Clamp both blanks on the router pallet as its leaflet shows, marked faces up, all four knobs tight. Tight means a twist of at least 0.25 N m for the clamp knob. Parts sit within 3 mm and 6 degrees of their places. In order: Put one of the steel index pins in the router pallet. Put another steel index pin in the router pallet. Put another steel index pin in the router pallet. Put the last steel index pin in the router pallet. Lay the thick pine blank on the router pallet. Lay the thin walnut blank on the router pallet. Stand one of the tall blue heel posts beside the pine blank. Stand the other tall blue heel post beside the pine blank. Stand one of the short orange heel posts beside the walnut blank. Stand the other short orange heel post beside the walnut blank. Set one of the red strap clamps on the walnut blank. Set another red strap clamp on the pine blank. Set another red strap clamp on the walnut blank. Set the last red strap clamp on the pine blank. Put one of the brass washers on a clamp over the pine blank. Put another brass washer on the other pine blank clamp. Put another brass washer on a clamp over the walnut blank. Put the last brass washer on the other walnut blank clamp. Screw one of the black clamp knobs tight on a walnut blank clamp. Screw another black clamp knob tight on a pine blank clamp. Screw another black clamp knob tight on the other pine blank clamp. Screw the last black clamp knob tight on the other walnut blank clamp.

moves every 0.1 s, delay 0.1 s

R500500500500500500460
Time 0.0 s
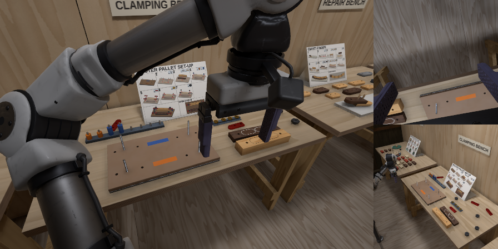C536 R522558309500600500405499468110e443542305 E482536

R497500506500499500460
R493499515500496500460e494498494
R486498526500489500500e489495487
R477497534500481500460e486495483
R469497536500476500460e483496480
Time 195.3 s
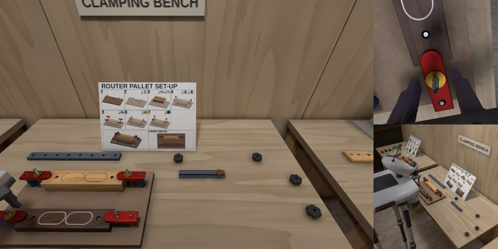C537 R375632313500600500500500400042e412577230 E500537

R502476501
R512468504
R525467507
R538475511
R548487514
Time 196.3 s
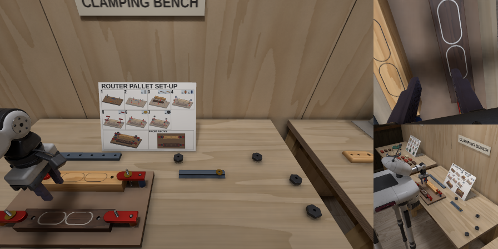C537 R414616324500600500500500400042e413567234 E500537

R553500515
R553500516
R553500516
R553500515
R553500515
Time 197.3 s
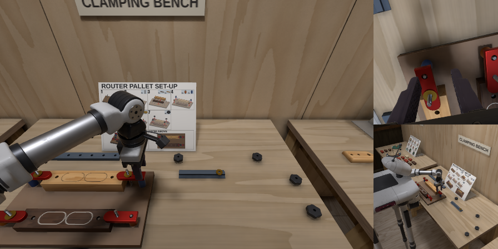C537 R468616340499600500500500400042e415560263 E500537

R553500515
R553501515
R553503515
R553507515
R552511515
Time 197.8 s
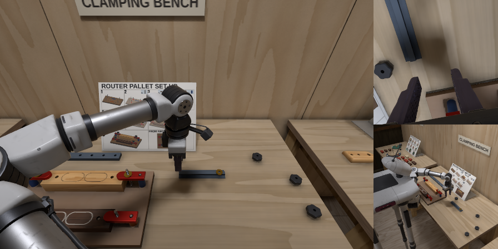C537 R497617348499600500500500400042e426557288 E500537

R551515515
R549519514
R545524513
R541526511
R531523509
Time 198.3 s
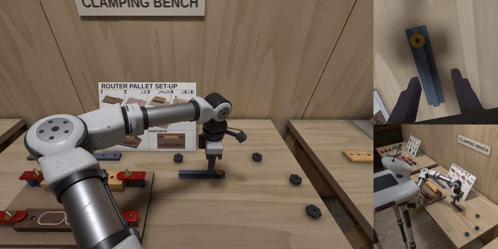C537 R523627355499600499500499400042e443559310 E500537

R521517506
R510509503
hold
R500500500
hold
R500501500500500499500
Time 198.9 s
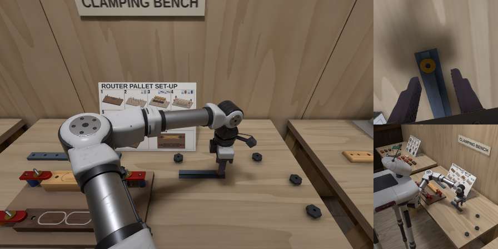C537 R531633358499600500500500400042e451563317 E500537

R501507503
R502513506
R503519507500501500500
R503521507
R502519504
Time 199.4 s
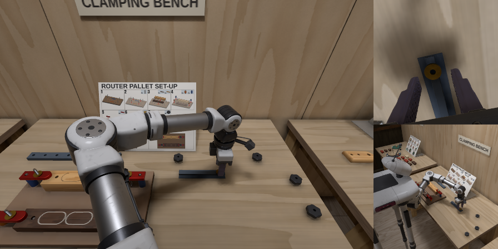C537 R532640360500600500499500400042e452566318 E500537

R501515502
R500509500
hold
hold
hold
R499499500500500500460
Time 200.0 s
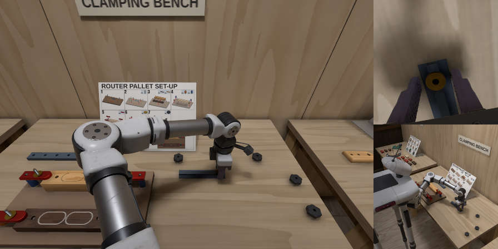C537 R532645361500600500499500400042e453569320 E500537

R499500500500500500460
R500500500500500500460
hold
R500500500500500500463
hold
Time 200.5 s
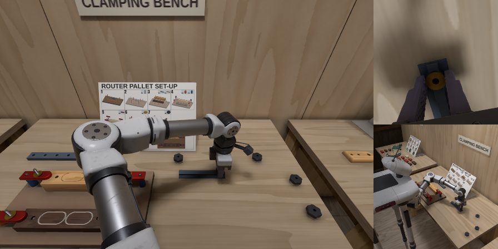C537 R532645361500600500499500400025e453569320 E500537

hold
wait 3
R500490500
R499478500
R494468497
R489465493
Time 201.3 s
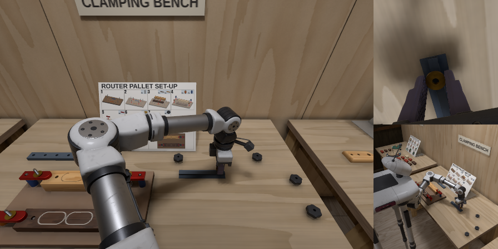C537 R532639361500600500499500400025e452567319 E500537

R486472491
R487483492
R492492495
hold
hold
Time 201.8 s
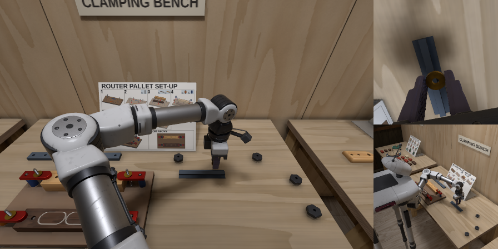C537 R526628357500600500499500400025e447561313 E500537

R500500500
R498499499
R491495495
R483491490
R471489484
R462489479
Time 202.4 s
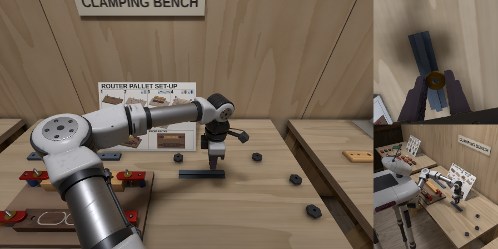C537 R521625354500600500499500400025e440558307 E500537

R456491475e465500461
R454494473
R454497473
R454499474
R453499474
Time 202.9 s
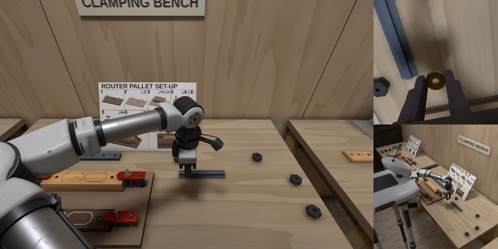C537 R499622342501600500499500400025e426559288 E500537

R453499473
R454498473
R454498473
R453499474
R453499474
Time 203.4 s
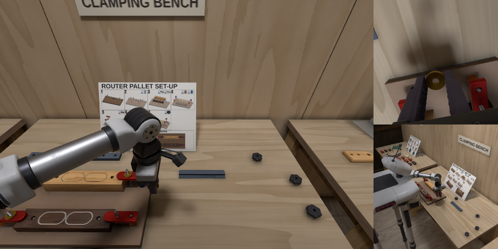C537 R474621327501600500499500400025e414562258 E500537

R455499474
R458498476
R467499481
R477500487
R488500493
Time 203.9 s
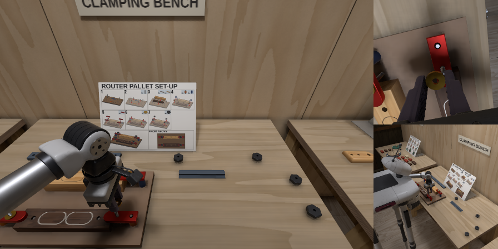C537 R452620314501600500499500400025e413566232 E500537

hold
R500500500500500501500
hold
R501500500
R504502499
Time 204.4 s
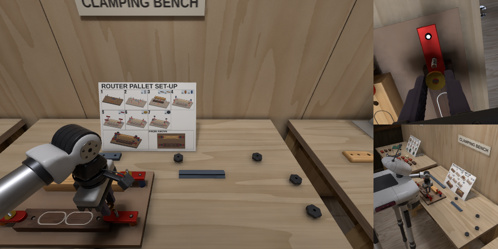C537 R449620313500600500499500400025e413567229 E500537

R506505499
R507506499
R507506499
R504507500
R500508501
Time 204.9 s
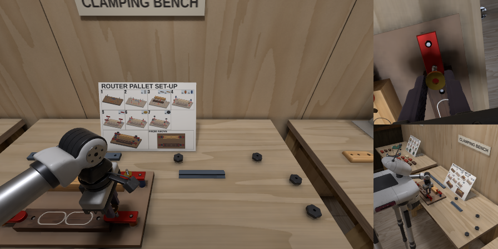C537 R451623312500600500499500400025e413567230 E500537

R499509502
R499508502
R499505501
hold
hold
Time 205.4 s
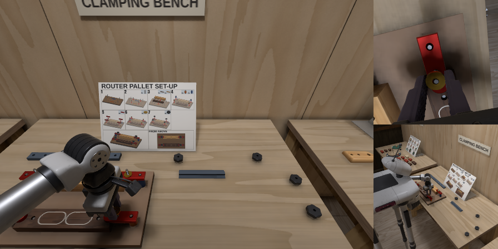C537 R451627313500600500499500400025e413569230 E500537

hold
R500505500
R500510500
R500512500
R500511500
